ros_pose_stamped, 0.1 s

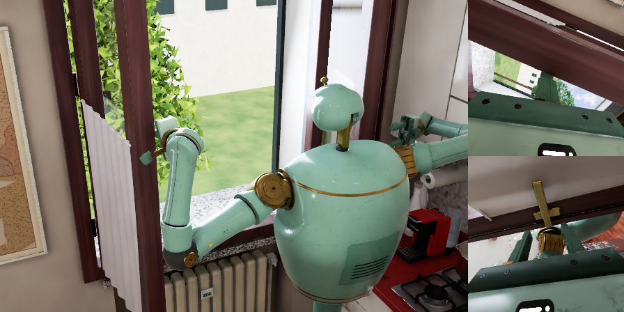R 221 -374 1621, -24 97 0, 0 0 -100, 55. L 161 511 1819, 98 3 -20, 20 13 97, 0. Camera -1184 898 2423, 82 -37 -44, -42 -91 0
right_pose: {position: {x: 0.2210, y: -0.3739, z: 1.6215}, orientation: {x: -0.701, y: -0.085, z: 0.083, w: 0.704}}
right_gripper: {position: 0.0549}
left_pose: {position: {x: 0.1613, y: 0.5107, z: 1.8187}, orientation: {x: 0.504, y: 0.589, z: 0.424, w: 0.467}}
left_gripper: {position: 0.0000}

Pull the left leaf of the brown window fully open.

right_pose: {position: {x: 0.2215, y: -0.3741, z: 1.6213}, orientation: {x: -0.701, y: -0.085, z: 0.083, w: 0.704}}
left_pose: {position: {x: 0.1573, y: 0.5288, z: 1.8195}, orientation: {x: 0.500, y: 0.596, z: 0.436, w: 0.453}}
